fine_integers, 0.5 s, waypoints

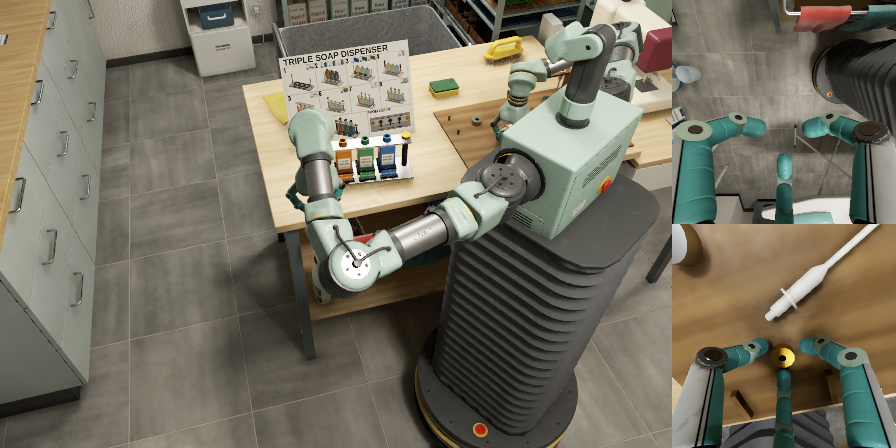R 345 -364 26, 0 0 -100, -97 -24 0, 42, tips 0 -29 146, 25 15 147, -25 14 147. L 321 459 315, 0 0 -100, 0 -100 0, 44, tips 0 30 132, 26 -15 133, -26 -15 133. Base. Camera -363 997 1231, 51 -44 -74, -68 -73 -4
34539,-36408,2578,-24739,19330,-44,4193,0,-2895,14643,2498,1483,14665,-2504,1445,14671,32096,45912,31467,31394,-57,15,4398,0,2998,13230,2611,-1467,13260,-2625,-1461,13284,0,0,0

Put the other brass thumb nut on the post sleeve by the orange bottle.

34639,-36385,2568,-24742,19325,-39,2187,0,-1640,14461,1253,748,14342,-1239,714,14354,32114,45903,31461,31386,-57,12,4369,0,2950,13234,2616,-1475,13252,-2634,-1459,13276,2,-1,-1
